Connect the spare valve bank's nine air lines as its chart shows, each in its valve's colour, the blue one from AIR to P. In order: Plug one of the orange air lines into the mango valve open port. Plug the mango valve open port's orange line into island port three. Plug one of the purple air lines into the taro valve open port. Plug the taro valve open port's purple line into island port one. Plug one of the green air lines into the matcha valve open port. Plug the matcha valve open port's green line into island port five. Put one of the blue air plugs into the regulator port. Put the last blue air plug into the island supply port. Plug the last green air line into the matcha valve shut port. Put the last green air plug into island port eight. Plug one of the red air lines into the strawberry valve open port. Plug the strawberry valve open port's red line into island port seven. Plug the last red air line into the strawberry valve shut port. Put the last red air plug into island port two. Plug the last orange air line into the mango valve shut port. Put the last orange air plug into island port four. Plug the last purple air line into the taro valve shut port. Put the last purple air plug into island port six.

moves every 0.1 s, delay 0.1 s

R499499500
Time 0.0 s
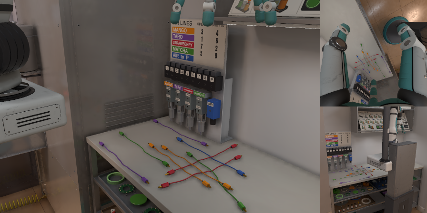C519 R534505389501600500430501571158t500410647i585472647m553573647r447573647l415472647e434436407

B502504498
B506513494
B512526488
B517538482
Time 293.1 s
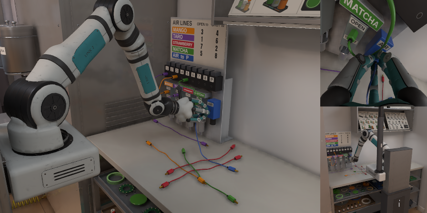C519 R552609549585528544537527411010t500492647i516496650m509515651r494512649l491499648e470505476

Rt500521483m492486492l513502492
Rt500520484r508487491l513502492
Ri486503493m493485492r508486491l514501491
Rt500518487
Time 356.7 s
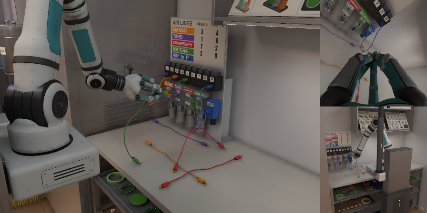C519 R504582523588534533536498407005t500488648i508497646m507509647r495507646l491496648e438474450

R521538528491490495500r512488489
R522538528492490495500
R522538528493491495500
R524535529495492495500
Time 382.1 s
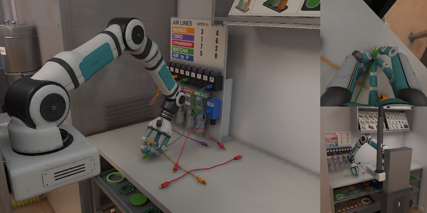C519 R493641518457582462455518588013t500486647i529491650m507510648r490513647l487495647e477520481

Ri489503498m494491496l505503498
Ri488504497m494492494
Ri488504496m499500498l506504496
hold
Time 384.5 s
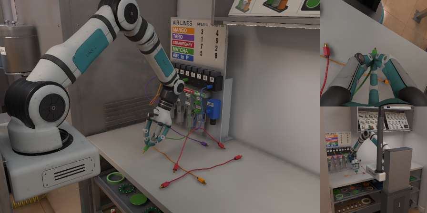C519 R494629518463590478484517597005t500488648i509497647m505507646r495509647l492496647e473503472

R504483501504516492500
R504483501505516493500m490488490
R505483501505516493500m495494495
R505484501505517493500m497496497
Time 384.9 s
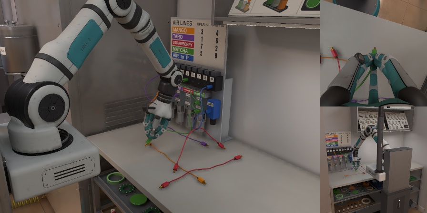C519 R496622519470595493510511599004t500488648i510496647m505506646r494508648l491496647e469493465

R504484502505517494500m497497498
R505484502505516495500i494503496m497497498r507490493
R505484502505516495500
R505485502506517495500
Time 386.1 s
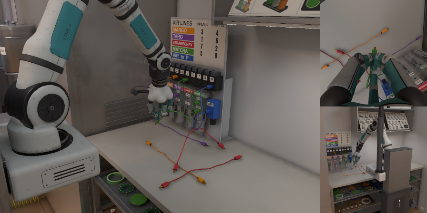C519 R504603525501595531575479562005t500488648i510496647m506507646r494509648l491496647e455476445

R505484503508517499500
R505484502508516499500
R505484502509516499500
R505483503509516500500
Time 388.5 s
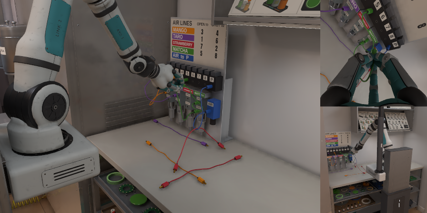C519 R524576540567548557566499425005t500488648i510496647m505507646r494508647l492496647e447473442

R514506509514512502500
R516506510514512502500
R517505511513510501500
R517503512511508500500
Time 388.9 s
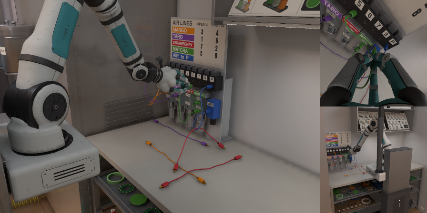C519 R531578544575539553551518416005t500488648i510496647m505507646r494508647l492496647e451477452

R517501512507506499500
R516500510503503499500
R510499505501501499500
hold
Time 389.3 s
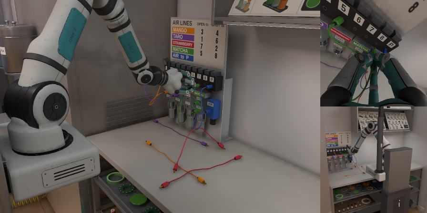C519 R539579550580533550543527414005t500488648i510496647m505507646r494508647l492496647e456483459

hold
hold
hold
R502500500501501500500
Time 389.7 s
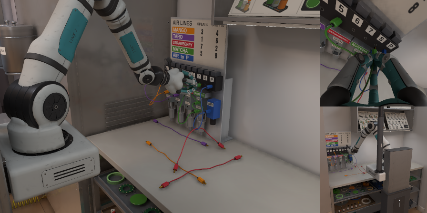C519 R540579551580532550543527414005t500488648i510496647m505507646r494508647l492496647e456483460

R503500502501503500500
R504501503500504499500
R504501503500504499500
R504499502
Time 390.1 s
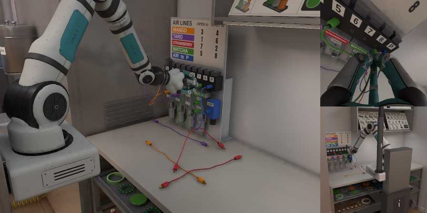C519 R541580552582532547540527412005t500488648i510496647m505507646r494508647l492496647e457485462

R503499501
R503498500
R503498501
R505499502
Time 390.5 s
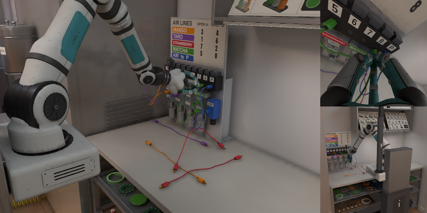C519 R543580553583531546538527412005t500488648i510496647m505507646r494508647l492496647e457486463

R505499502
R503498501
hold
R502499500
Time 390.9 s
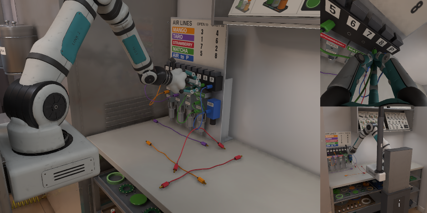C519 R544580554583531546538527412005t500488648i510496647m505507646r494508647l492496647e458487464

hold
hold
R504498502
R506498504500500501500
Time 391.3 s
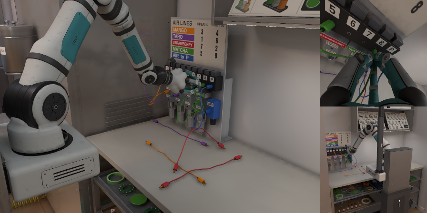C519 R544580554583531546538527412005t500488648i510496647m505507646r494508647l492496647e458487464

R507499504
R508498504500500501500
R510498505m497495497
R511498506500501500500i491504495m495492495
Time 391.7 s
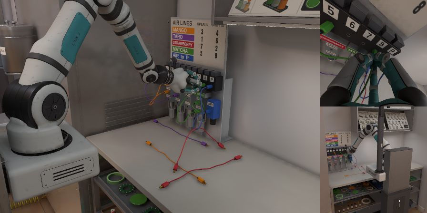C519 R545580555583533545538527411005t500488648i510496647m505508646r494509647l492497647e459487464

R509499505i492503496m496493496
R508499505500500500500i488504493m493490494
R508499504i485505491m492487492
Ri484505490m492486491
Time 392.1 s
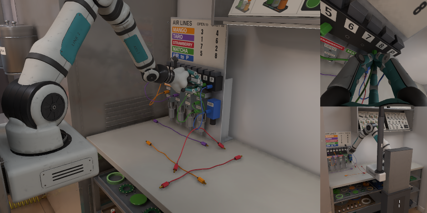C519 R546580556583534544537527411005t500488648i509497647m505508646r494509647l491497647e459488465

Ri484506489m492485489
R505499502m493484489
R502499500i484507489
R499499498
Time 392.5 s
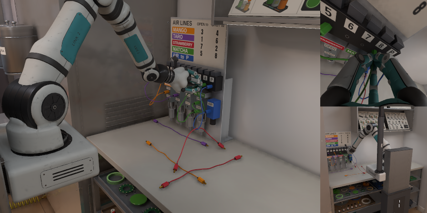C519 R546580556583534545537527411005t500488648i509496646m504507646r493508647l491496647e459488464

R496499496i495502498m498496498
R496499496
Ri493503496
Ri494502496
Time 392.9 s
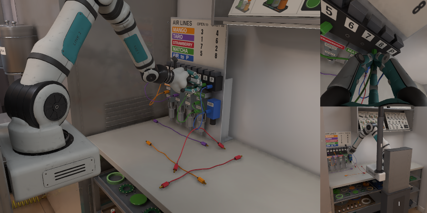C519 R546580555583533545537527411005t500488648i509497647m506506647r494508647l491496647e458487464

hold
Rt500495499i508498501m504507501r496505500l493499500
Rt500489499r495507501l492498501
Rt500489499i508498500m505507501r495507501l492498501
Rt500488498i508497500m505507500r495507500l492498500
Rt500485500i508497500m505507500r495507500l492497500
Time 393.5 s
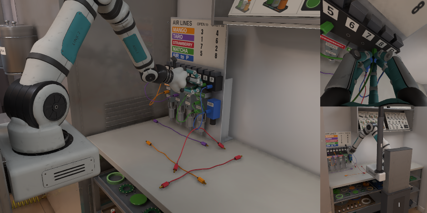C519 R545579555583533545537527411022t500477647i517494647m510513647r489514648l484495647e458486463

Ri508497499m505507500r495507500l492497500
Rt500492500i508498499m505507499r495507499l492497499
Ri508497499m505507499r495507499l492497499
Ri510497500m506508500r495508500l491497500
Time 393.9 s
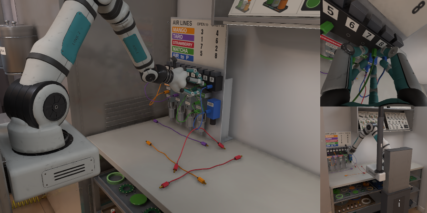C519 R545580555583533545537527411042t500464647i525492646m515520647r484521647l476492647e458487464

Rm505507500r496507500l491497501
Rr497504500
hold
hold
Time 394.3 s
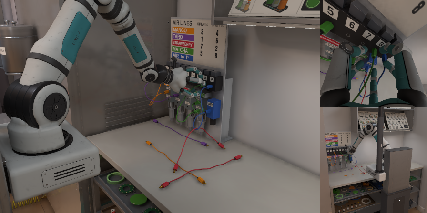C519 R545580555583533545537527411056t500463646i534489646m521528646r479529647l467489647e458486464

hold
R494497495
R488494492
R485492490
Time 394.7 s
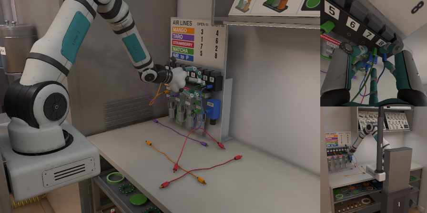C519 R543579554583533545537527411057t500463646i535489646m521529646r478529647l466489647e457486463

R484493489
R479496485
R473499480
R470499477
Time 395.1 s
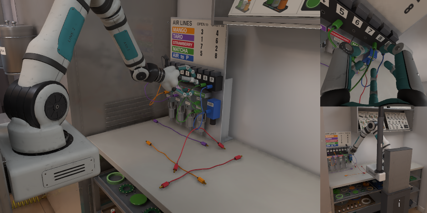C519 R535577549583533545537527411057t500463646i535489646m521529646r478529647l466489647e453482459

R470499477
R470499477
R471499478
R475499480
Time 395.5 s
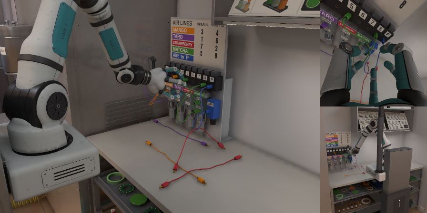C519 R521577539583533545537527411057t500463646i535489646m521529646r478529647l465489647e447477453

R481499484
R489499491
hold
hold
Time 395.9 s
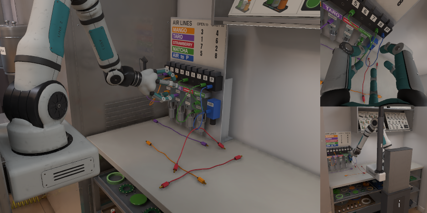C519 R514577534583533545537527411057t500463646i535489646m521529646r478529647l465489647e443474449

hold
R501501497496498499500t500495498i532490504m503505498r497505498l468490504
R501503495491495498500t500498494i578475483m501502494r499502494l422475482
R501506493487492497500t500503491m499498491r501498490
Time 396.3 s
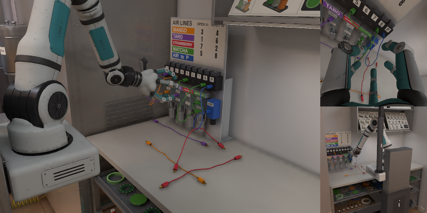C519 R515578534582534545539523411062t500461645i553483651m522531645r477531645l448483651e443474449

R500508492483490496500t500508489m496494489r504494489
R501509491481489496500t500510492m495493492r505493492l485495489
R501509492482489496500t500508496m494492496r506492496
R501509492482489496500t500506499m495493499r505493499
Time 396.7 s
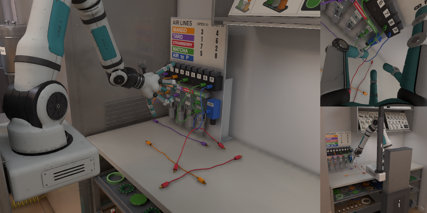C519 R515582531578542547553497415045t500470633i612464630m518524633r482525634l387464629e444473446

R501509491482488496500m498497500
R501508491482488496500t500503500m498498500
R502508491483487495500t500500501m499499499r501499499
R502509492483487495500t500497500i498500501m496495497r504495497l502501502
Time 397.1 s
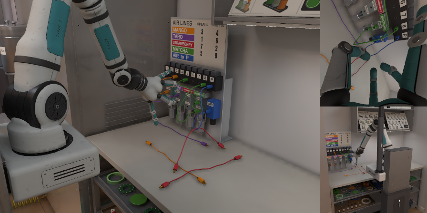C519 R515586528572550548566471431033t500475633i613464629m514520633r486519633l387463629e444473444

R501510492483487496500t500502500i500500499m500499500r500500499l501500500
R501509492483487496500t500503499r499501500
R501509491484486495500i502499499l499499499
R501509491484486495500i500500501
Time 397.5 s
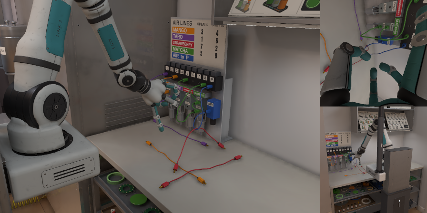C519 R516591525566557548575451456030t500476633i612464629m513518632r487518632l388464630e446472443

R501509491484486496500i500500501m500501500
R501509492484486496500
R501509492484485495500
R501509492485485495500i501500499
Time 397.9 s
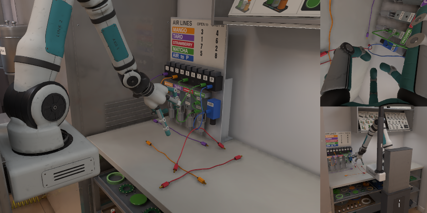C519 R516596522560565547577438487031t500477632i612464630m514519633r486519632l387463629e447472442

R502509491485485495500
R501509491486485496500
R501509492486484496500
R501509492486484496500i502499498
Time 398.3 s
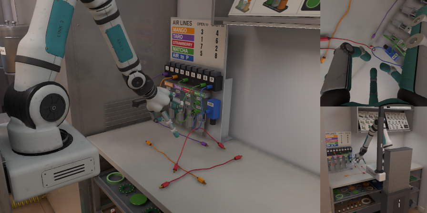C519 R517600519554571545572433519031t500477632i612464630m514519633r486519632l387463629e449473442

R501509492486484495500
R502509492486483495500
R501509492487483496500
R501509491487483497500
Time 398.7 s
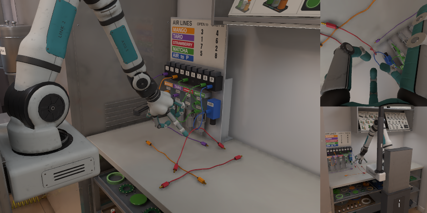C519 R517605516548577543558436550031t500477632i613463629m514519633r486519632l387463629e451474442

R501509491487483496500
R502509492488482496500i499500500
R502509492488483497500
R501506494491487499500
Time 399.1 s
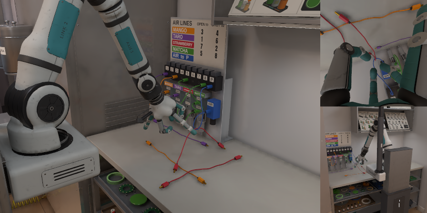C519 R518610512541583539535447577031t500477632i612463630m514519633r486519632l387463629e455475443

R500504496494491500500
R500503495495494500500i501500500
R500503495496495500500i500500501
R500501497497496500500i500500501
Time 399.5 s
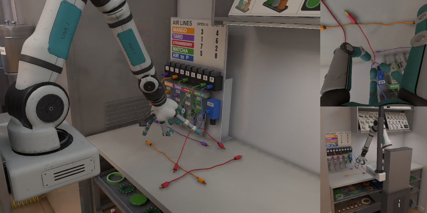C519 R518612511537585537526452584031t500477632i614463628m514519633r486519632l387463629e456475443

R500500498498497500500
R500500498498498500500
Ri501500499
hold
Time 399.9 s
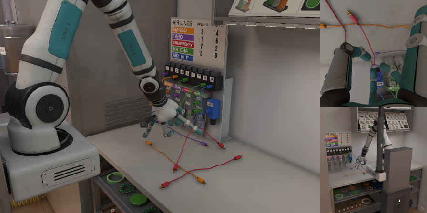C519 R518613511535586536522454586031t500477632i611464631m514519633r486519632l387463629e457476444

hold
R500501497499496500500
R500503495497492500500
R501505494495489500500
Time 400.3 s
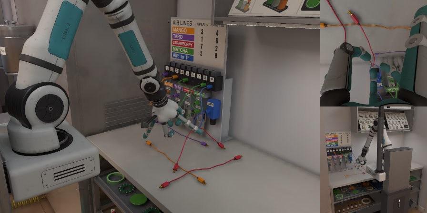C519 R518614510533587536517457588031t500477632i611464631m514519633r486519632l387463629e457476444

R501509492493482502500
R501512490490475504500
R502513489488472503500
R502513489488472501500
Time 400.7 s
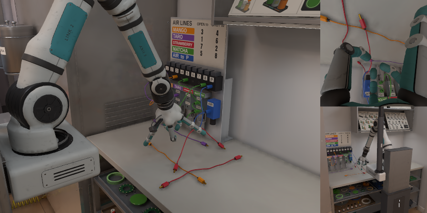C519 R518618507520592534492467594031t500477632i611464631m514519633r486519632l387463629e461477444

R502513490489472500500
R501512490489472500500
R501512490489472499500
R501512490489472499500
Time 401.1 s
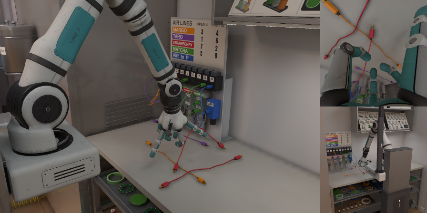C519 R519624503508597523452484586031t500477632i611464631m514519633r486519632l387463629e467481447

R501512491489472500500
R501511491490472500500
R501510492491475500500
R501509493492479500500
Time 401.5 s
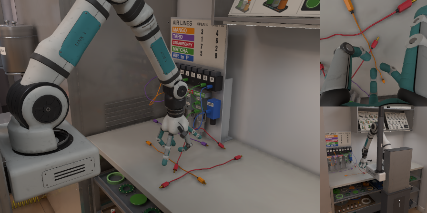C519 R519630499501600509420496560031t500477632i611464631m514519633r486519632l387463629e472486451

R500507494494483501500
R500504496496488501500
R500501497498494500500
hold
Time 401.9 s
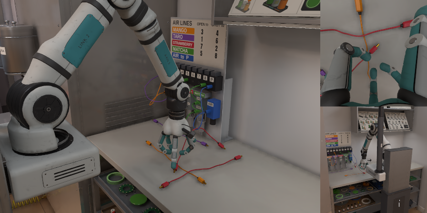C519 R519633497499600501408499540031t500477632i611464631m514519633r486519632l387463629e474489454

hold
R500514499500500500500
R500529500500499500500
R500536500
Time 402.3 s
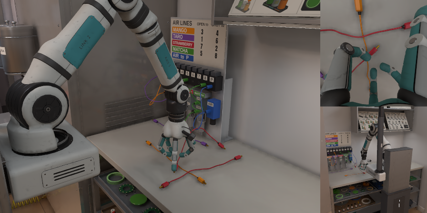C519 R519637497499600500408499540031t500477632i611464631m514519633r486519632l387463629e475490456

R499533499500499500500
R499523499
R500512499
hold
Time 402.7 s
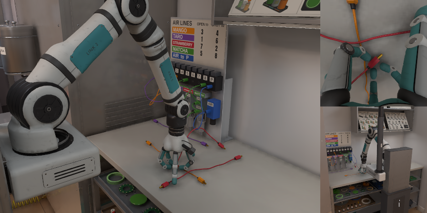C519 R519650497499600500408499538031t500477632i611464631m514519633r486519632l387463629e481499461

hold
hold
hold
Rt500503500m498497500r502498500
Rt500505500m497496500r503497500
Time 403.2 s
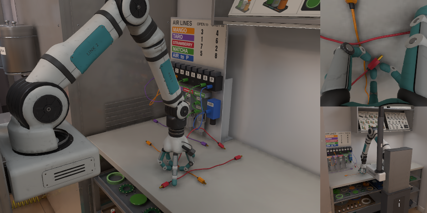C519 R519650497499600500408499538031t500477632i611464631m513519633r486519632l387463629e481500462

Rm497496500r503497500
Rt500504500m497496500r503496500
Rt500504500m497496500r502496500
Rt500504500m497496500r502496500
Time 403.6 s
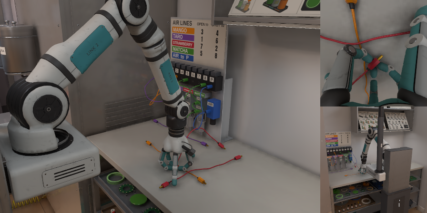C519 R519650497499600500408499538019t500483632i611464631m510514633r490515632l387463629e481500462

Rt500505500m497496500r503496500
Rt500501500m500499499r503496500
Rt500499500m500500499r503496500
Rt500505497i501499499m497495497r502498498l501501501
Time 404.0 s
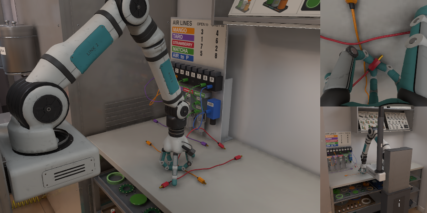C519 R519650497499600500408499538013t500485633i611464631m508512633r492511633l387463629e481500462

Rt500513490i499500501m493489491r505493492l503501503
Rt500519484i496501503m490485486r509488486l506502505
R499497499t500514488i493503506m490487487r509489488l506502505
R499494499t500509493m492491492r507493493l506502505
